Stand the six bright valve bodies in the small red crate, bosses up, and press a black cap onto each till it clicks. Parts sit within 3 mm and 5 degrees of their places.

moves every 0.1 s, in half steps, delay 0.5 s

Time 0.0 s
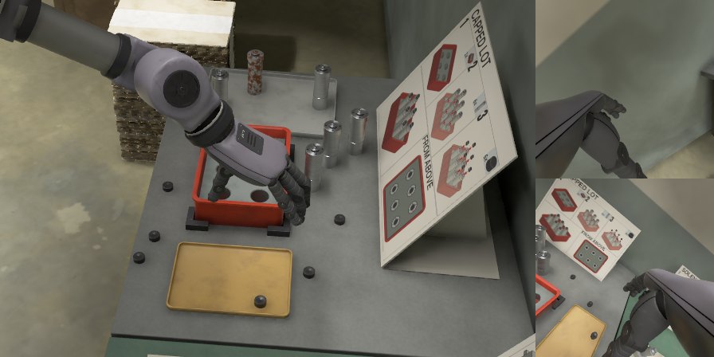C544 R504682426500600500600500493096t515488623i526605624m505606625r484606622l460602603e409592429 L583682657500600500400500507096t515512623i526395624m505394625r484394622l460398603e480632642

hold
B499504498
B498514493
B495528487
B493542481
B491553476
B491561472
B490564470
B490562471
B491558472
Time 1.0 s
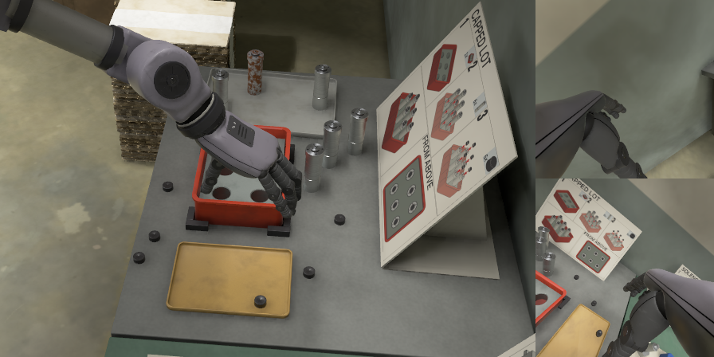C544 R498681433500600500600500490096t515488623i526605624m505606625r484606622l460602603e404592440 L585682661500600500401500510096t515512623i526395624m505394625r484394622l460398603e481632650

B492552475
B493541481
B495529486
B498515493
hold
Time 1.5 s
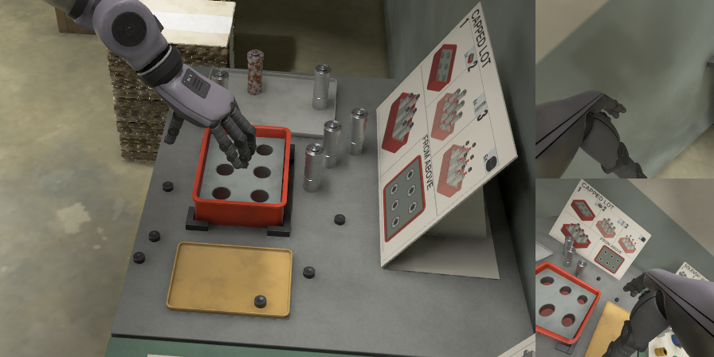C544 R482682459500600500598500480096t515488623i526605624m505606625r484606622l460602603e389592475 L592682677500600500402500520096t515512623i526395624m505394625r484394622l460398603e488632676

hold
hold
hold
hold
hold
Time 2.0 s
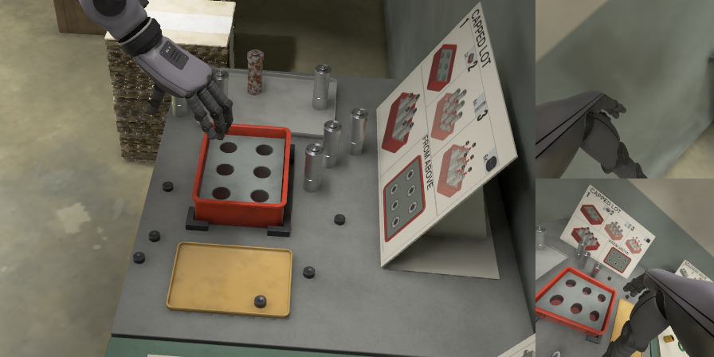C544 R477682470500600500597500476096t515488623i526605624m505606625r484606622l460602603e385592490 L596682683500600500403500524096t515512623i526395624m505394625r484394622l460398603e492631687

hold
Rr500497501
Rr502477499l503488505
Rr505442480l509458503
Rr505440455l513438480
Rr503460449l509451456
Rl504477455
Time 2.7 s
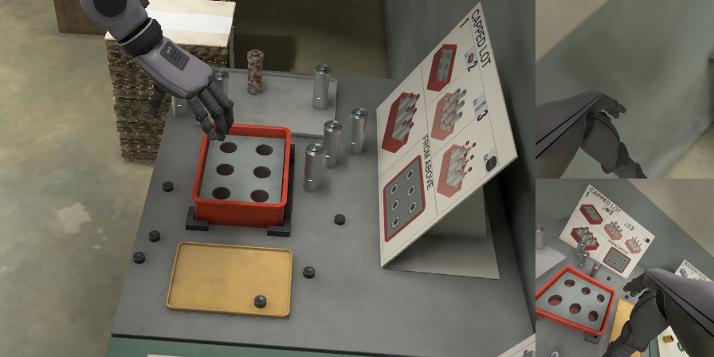C544 R477682470500600500597500476096t515488623i526605624m505606625r484606622l460602603e385592490 L596682683500600500403500524096t515512623i526395624m505394625r484394622l460398603e492632687

hold
Rr500500495
R506502501t500502501i500498501m500498500r500501496l500500497
R521506507500502500500t500506501i499495501m500494500
R541512515500504500500t500509501i499491501m500491500
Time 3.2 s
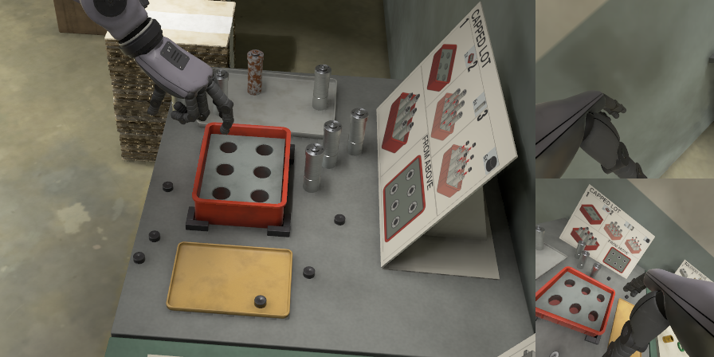C544 R477682470500600500597500476096t515488623i526605624m505606625r489540576l473537576e385592490 L596682683500600500403500524096t515512623i526395624m505394625r484394622l460398603e492632687

R567520527500506500500t500510501i499490500m500489500
R582524531500506500500t500510500i499490500m500489500
R591526537500508500500t500511500i499490500m500489500
R592528535498508499500t500511500i499490500m500489500
R593528536498510499500t500511500i499489500m500489500
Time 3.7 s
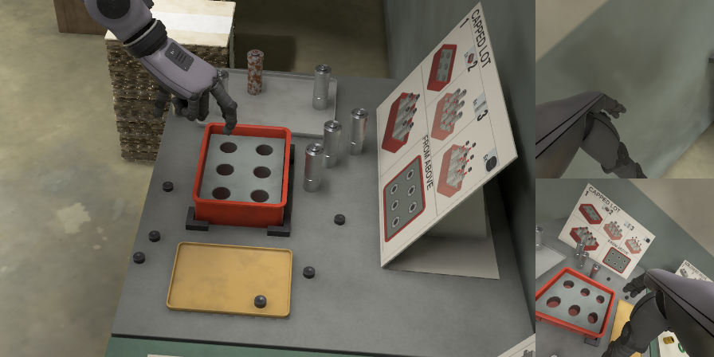C544 R480682470500600500597500475095t515492624i526601626m505602625r489540566l473537560e385596491 L596682683500600500403500524096t515512623i526395624m505394625r484394622l460398603e492632687

R592528535498510499500t500502500i500501500m500499500
R594530534500510500500t500511499i500497499m500496499r500500499l500500499
R588534533499510502500t499500500i500498500m500498500r500500501l500501500
R582542531497510501500t500503500m500495500r500500501
R569550527498506499500t500501500i500499500m500499500r500500501
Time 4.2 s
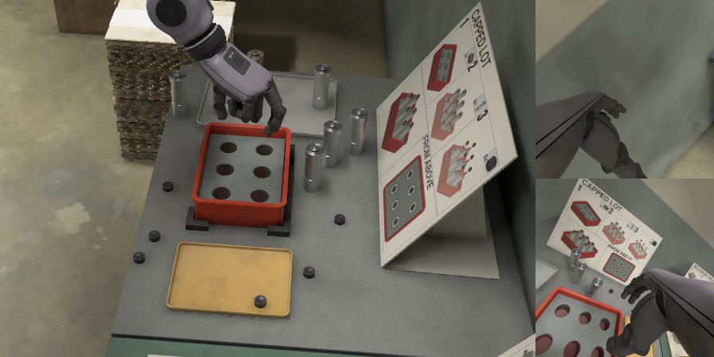C544 R504690479500600500595500468059t515510624i524583626m505583625r489540566l473537560e406631516 L596682683500600500403500524096t515512623i526395624m505394625r484394622l460398603e492632687

R541550515498504499500t501515498i500494499m500494499r500500498l500500499
R519540506t500501500i500498500m500498500r500500499l500499500
Rt500504500i500497500m500497500
R500506500t500494501i500500501m500501501r500500501
hold
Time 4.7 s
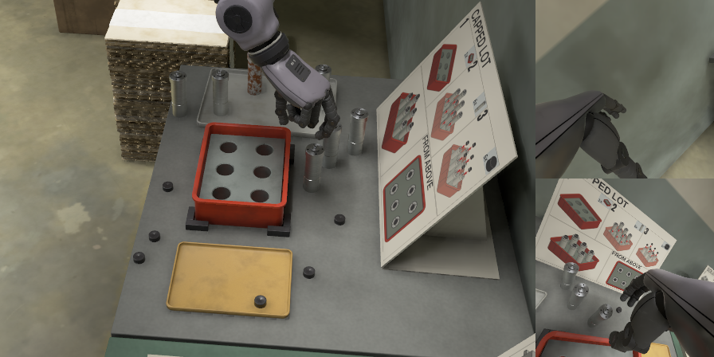C544 R526700487500600501592501461050t515514624i523580626m505579625r489540567l473538560e433640533 L596682683500600500403500524096t515512623i526395624m505394625r484394622l460398603e492632687

hold
hold
hold
R501500498
hold
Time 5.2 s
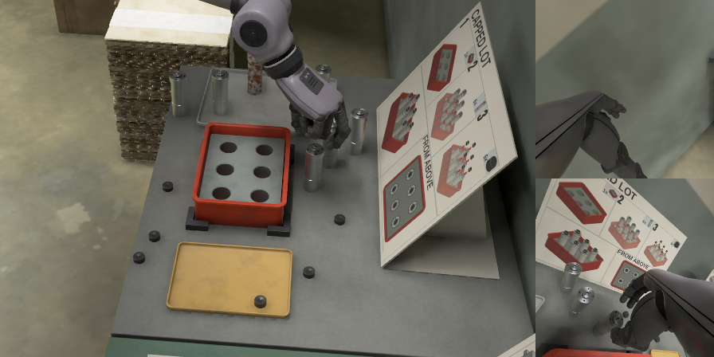C544 R529705488500600500591500460043t515519624i523577626m505577625r489540566l473537560e437640535 L596682683500600500403500524096t515512623i526395624m505394625r484394622l460398603e492632687

R501500498
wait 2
R500516500
R500530500
R502536501
R502530501
R500518500
R500508500
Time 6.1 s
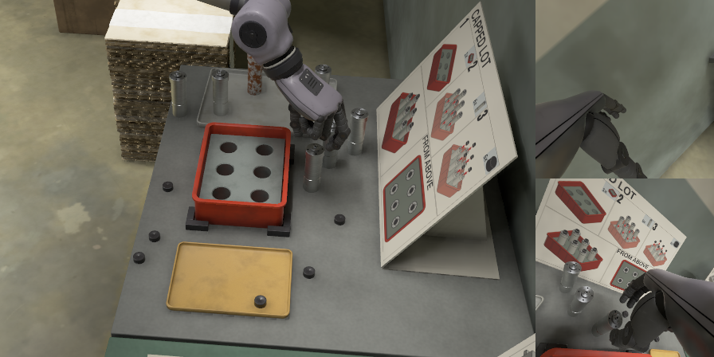C544 R529705487500600500591500460045t515517624i523577626m505577625r489540566l473537560e437640535 L596682683500600500403500524096t515512623i526395624m505394625r484394622l460398603e492632687

hold
hold
hold
hold
Rt500504500i500495500m500496500
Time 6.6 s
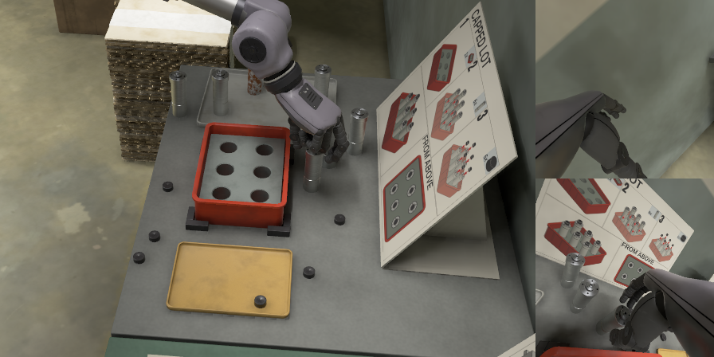C544 R529712487500600500591500460045t515517624i523577626m505577625r489540566l473537560e440640535 L596682683500600500403500524096t515512623i526395624m505394625r484394622l460398603e492632687

Rt500506500i499494500m500495500
Ri499493500m500495500
Rt500505500i499493500m500495500
Rt500504500i499493500m500495500
Rt500504500m500495500
Rt500504500i500499499m500494500
Rt499500500m500494500
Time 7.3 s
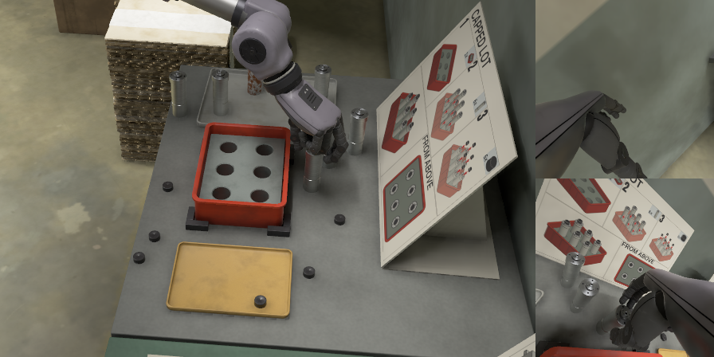C544 R529712487500600500591500460037t515521624i523572626m505573625r489540566l473537560e440640536 L596682683500600500403500524096t515512623i526395624m505394625r484394622l460398603e492632687

Rt500507498i499493498m500497498
Rt501517495i499487497m500493496r500500497l500500498
R497500501t502522494i499486497m500492496
R500496500t502521494r500500497l500500497
R500488500t502521494r500500497
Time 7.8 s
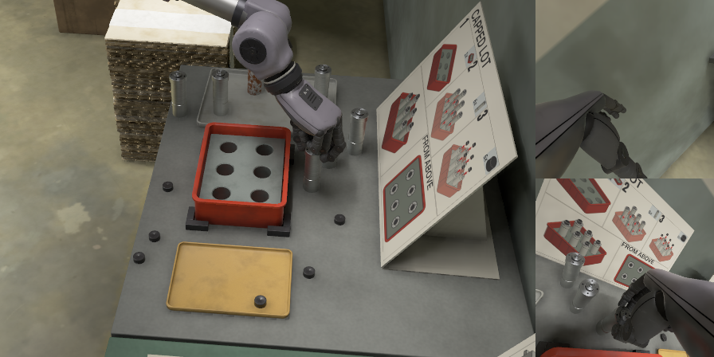C544 R529712487500600500591500460028t515524625i522568626m505567626r489540566l473537560e440640536 L596682683500600500403500524096t515512623i526395624m505394625r484394622l460398603e492632687

R501474498i499487496m500491496r500500497l500500498
R498450495501500498500t503524492i499485495m500490496l500500498
R493422491t504527491i499484495m500488495r500500497l500500498
R478414480t504529490i499483495l500500498
R461424468r500501497l500501498
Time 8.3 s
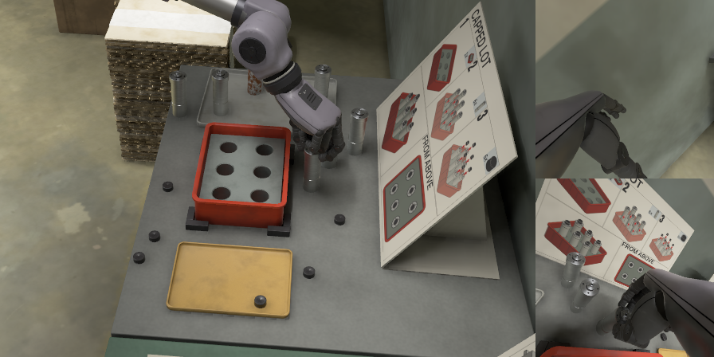C544 R529712488500600500591500460026t515525624i522566626m505566625r489540563l473537557e440640536 L596682683500600500403500524096t515512623i526395624m505394625r484394622l460398603e492632687

R442448453l500501498
R423474441r500501498l500501498
R421500440
R431516449
R452526464t505528490r500502499l500501499
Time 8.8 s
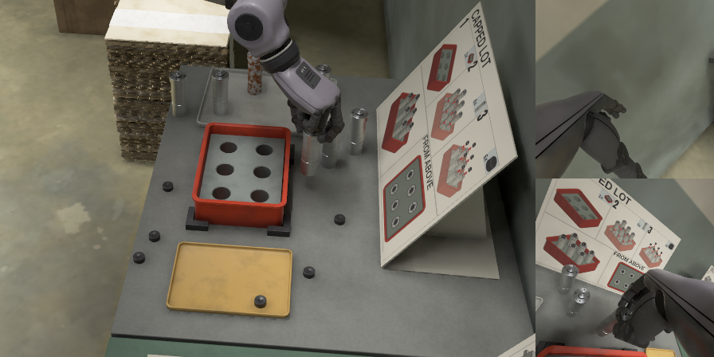C544 R527699486501600500591499459025t514526624i522566626m505566625r489540559l473537554e433640532 L596682683500600500403500524096t515512623i526395624m505394625r484394622l460398603e492632687

R476532481
R494526493
R500514500
hold
hold
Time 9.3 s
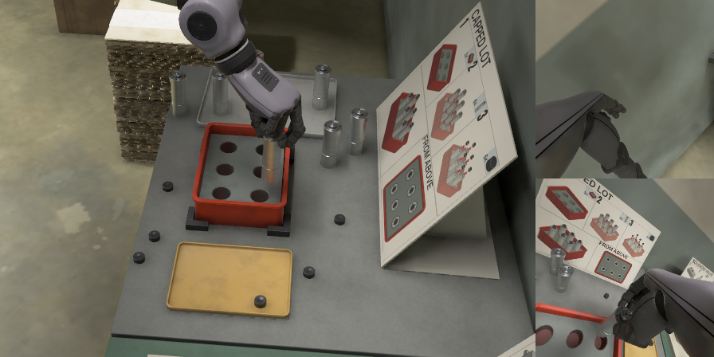C544 R507695472500600500591500460025t514526624i522565626m505566625r488541556l473538552e413633517 L596682683500600500403500524096t515512623i526395624m505394625r484394622l460398603e492632687

R501496498
hold
hold
R503496499
R504498500
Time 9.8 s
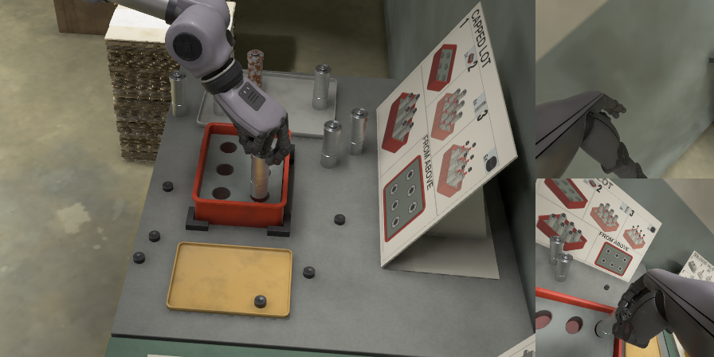C544 R506700471501600500591500460025t515526624i522566626m505566625r488543555l472539551e414634518 L596682683500600500403500524096t515512623i526395624m505394625r484394622l460398603e492632687

R504502500
R503506499
R503510499
R502510501
R500508500
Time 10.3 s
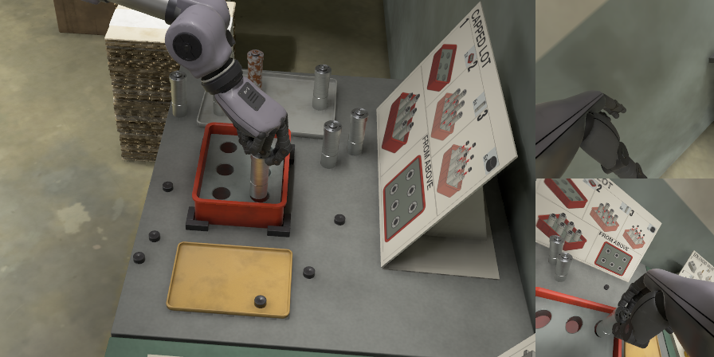C544 R506700471501600500591500460025t515526624i522566626m505566625r488543555l472539551e414634518 L596682683500600500403500524096t515512623i526395624m505394625r484394622l460398603e492632687

R498508499
R501508498
R502510501
R500508500
R498508499
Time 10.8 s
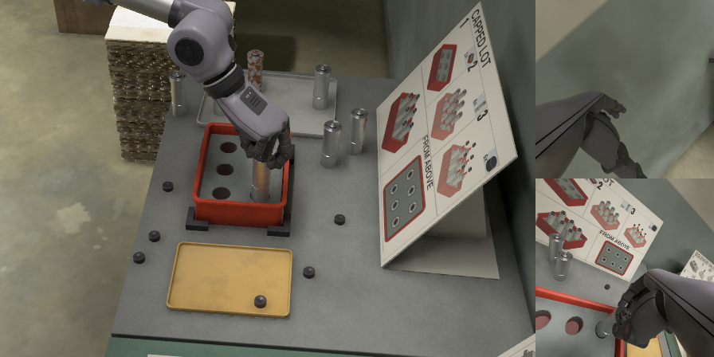C544 R506703471501600500591500460025t515526624i522566626m505566625r488543555l472539551e415635519 L596682683500600500403500524096t515512623i526395624m505394625r484394622l460398603e492632687

R501508498
R503510499
R503510499
R501508498
R500508500
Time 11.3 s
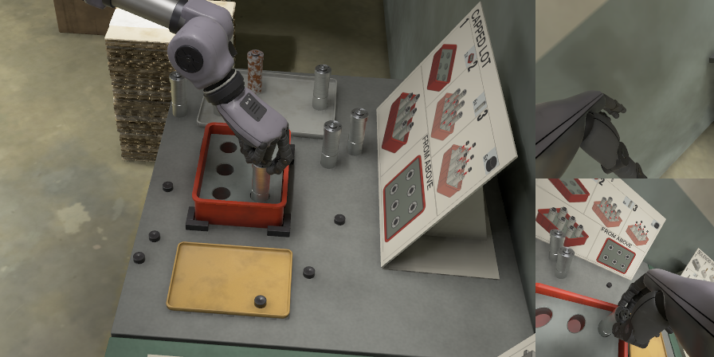C544 R506706471501600500591500460025t515526624i522566626m505566625r488543555l472539551e417635520 L596682683500600500403500524096t515512623i526395624m505394625r484394622l460398603e492632687

R500508500
R500508500
R501506498
hold
hold
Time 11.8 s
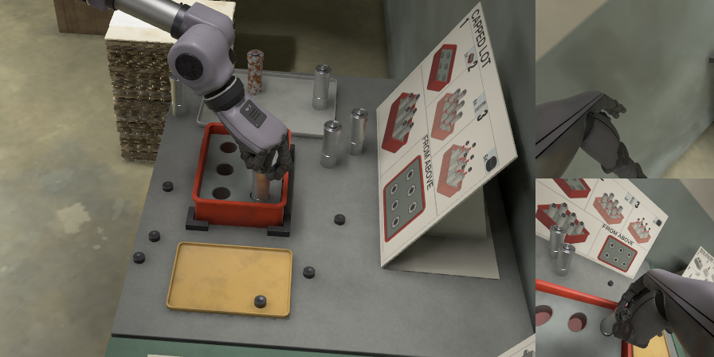C544 R506709471501600500591500460025t515526624i522566626m505566625r488543555l472539551e419636521 L596682683500600500403500524096t515512623i526395624m505394625r484394622l460398603e492632687

R500498500
hold
R501502498t502517496i499489497m500493498l500501500
R501502498500502500500t500503500i500498500m500499500l500501500
R500500500499504502500t500499500i500501500m500501500l500499500
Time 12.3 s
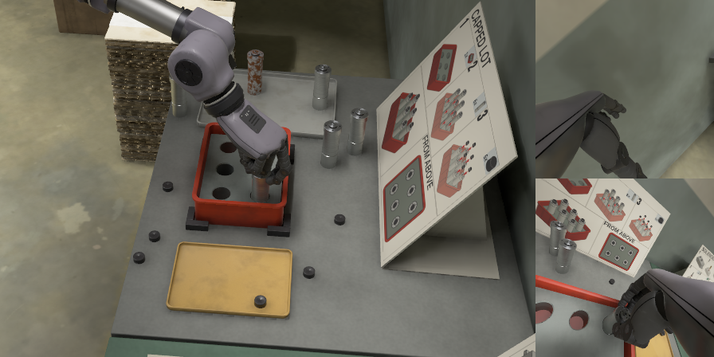C544 R506711471501600500591500459025t515526624i522566626m505566625r488543555l472539551e420636522 L596682683500600500403500524096t515512623i526395624m505394625r484394622l460398603e492632687

R499500502499506502500l500499500
R501496503t500500499i500501500m500501500
R501484503i500501500m500501500
R509474508t501497500i500504500m500504500
R526470526t501494500i501509499m500509499r500498504l500499503
R546474550502498501500t500492500i501510499m500510500r500499505l500499505
R562482568t500495500m500506500r500499505l500499506
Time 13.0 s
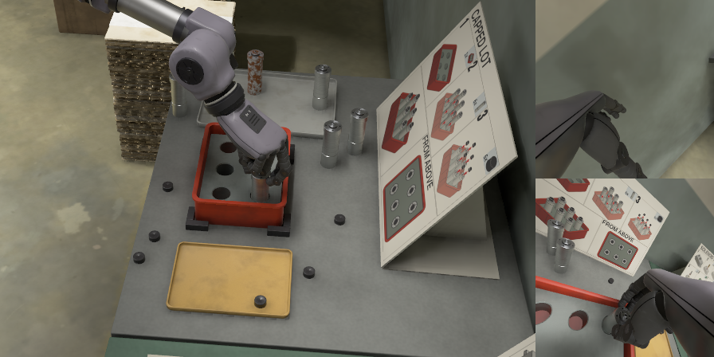C544 R506711471500600500590500457029t515523625i522567626m505567625r488543555l473539551e420637523 L596682683500600500403500524096t515512623i526395624m505394625r484394622l460398603e492632687

R574490577500498500500r500499506l500499505
R579496584500498500500
R579500586500498500500i500499500r500499504l500500502
R575500580500498500500i500499500
R564500569500498500500
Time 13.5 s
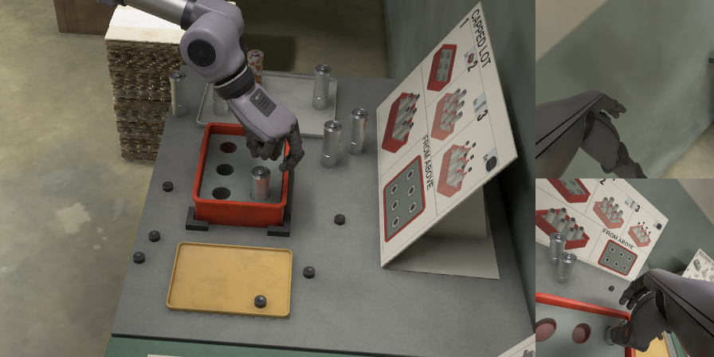C544 R511705476500600500590500457042t516518624i523575626m505576625r488542559l473538554e421638525 L596682683500600500403500524096t515512623i526395624m505394625r484394622l460398603e492632687

R546502550r500500501
R528504532
R512504514
hold
hold
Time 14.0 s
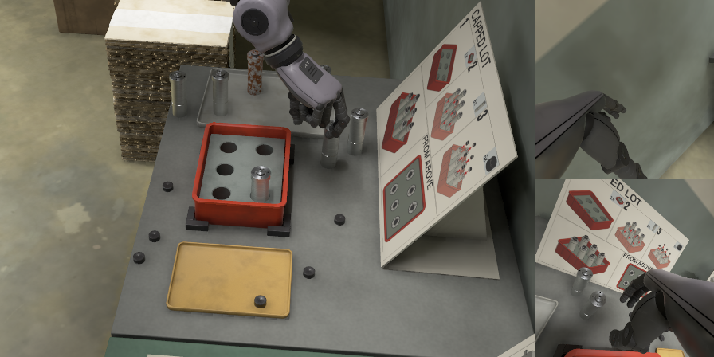C544 R531704496500600500591500459047t515516624i523577625m505578625r489540565l473537559e437642541 L596682683500600500403500524096t515512623i526395624m505394625r484394622l460398603e492632687

R501516498
R500532500
R500538500
R500534500
R500520500
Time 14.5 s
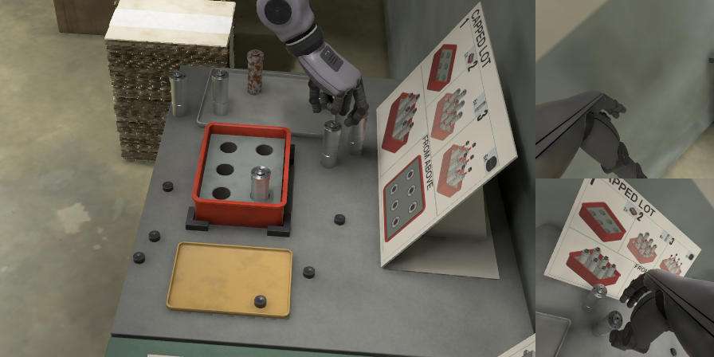C544 R538705504500600500591500459047t515516624i523577625m505578625r489540566l473538559e444641547 L596682683500600500403500524096t515512623i526395624m505394625r484394622l460398603e492632687

hold
hold
hold
Rt500502500i500498500m500499500
Rt500505500i500495500m500495500
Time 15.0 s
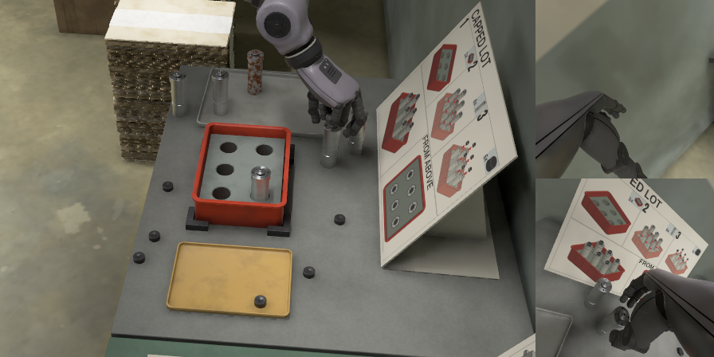C544 R538712504500600501591501459047t515516624i523577625m505578625r489540566l473538559e446641547 L596682683500600500403500524096t515512623i526395624m505394625r484394622l460398603e492632687

hold
Rt500504500i500495500m500495500
Rt500504500i500495500m500495500
Ri499495500m500495500
Rt500504500i499495500m500495500
Rt500504500i499494500m500495500
Rt500504500i500500499m500501500
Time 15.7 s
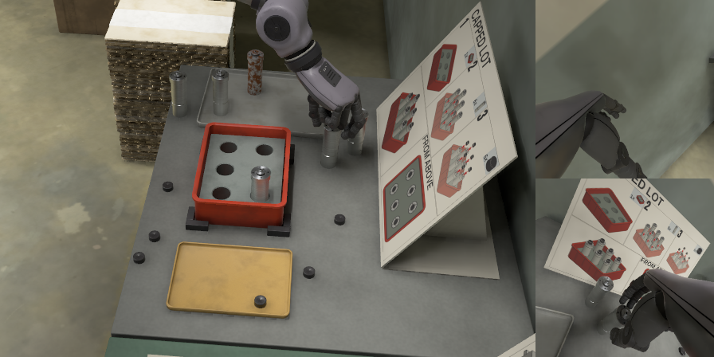C544 R538712504500600500591500459039t515519624i523573625m505574625r489540566l473538559e446641547 L596682683500600500403500524096t515512623i526395624m505394625r484394622l460398603e492632687

Rt500505499i500497499m500498499
Rt501515496i499492497m500493497r500500498l500500498
Rt502524492i499485496m500486495r500500497
Rt502526491i499484495m500485494l500500497
Rt502526491r500500497
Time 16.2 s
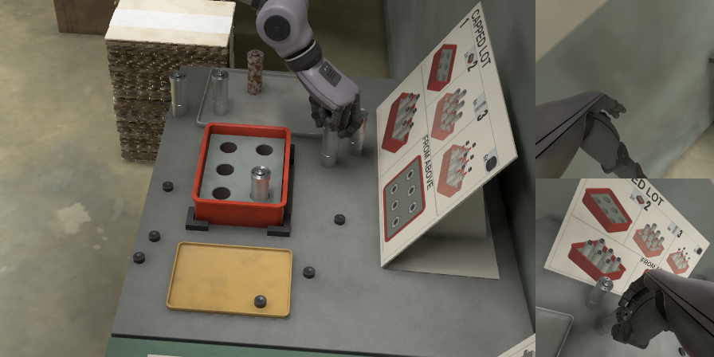C544 R538712504500600500591500459029t515524624i522567626m505567626r489540566l473538559e446641547 L596682683500600500403500524096t515512623i526395624m505394625r484394622l460398603e492632687

Ri499485496r500500497l500500498
R500498500l500500498
R500494500r500500497l500500498
R500480500
R499460497498498499500r500501497l500501498
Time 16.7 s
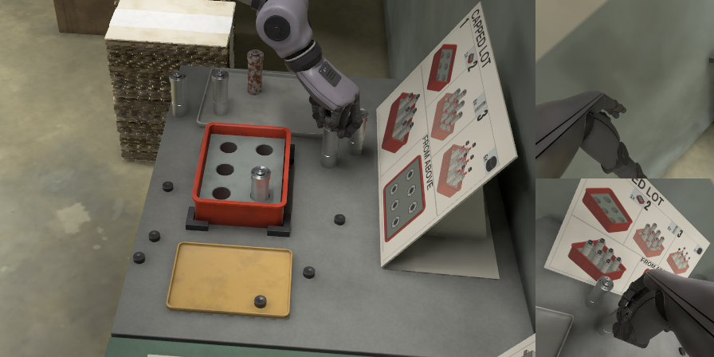C544 R538712504500600500591500459025t515527624i522566625m505567625r489540563l473538556e446641547 L596682683500600500403500524096t515512623i526395624m505394625r484394622l460398603e492632687

R491432490499492497500
R476412481500486500500
R448418465500478500500t503526491r500501498l500501498
R427438451500472500500
R407468443502468501500
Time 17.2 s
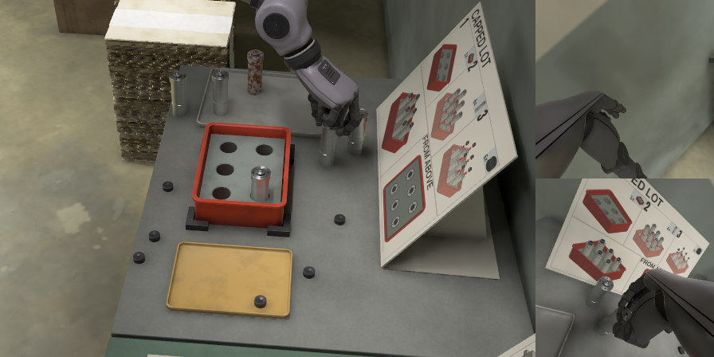C544 R537709504500600500591500459025t515527624i522566625m505567625r488541559l473538554e445641547 L596682683500600500403500524096t515512623i526395624m505394625r484394622l460398603e492632687

R403490441502468501500
R410508446502472501500
R424520454500480500500
R454530471
R480532487502496501500
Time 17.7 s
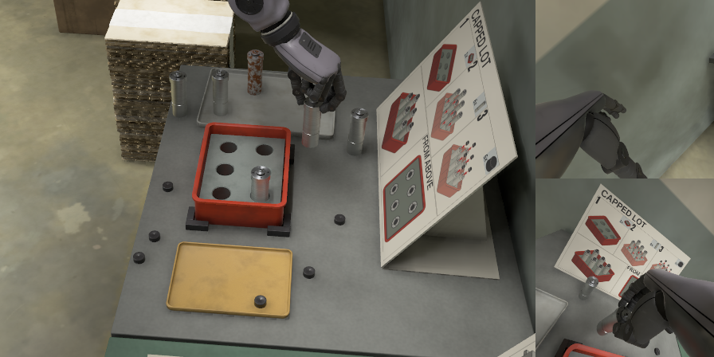C544 R525693496500600499597500475025t515527624i522565625m505567625r488542556l472539551e431642538 L596682683500600500403500524096t515512623i526395624m505394625r484394622l460398603e492631687

R495520496
R501506498
hold
hold
hold
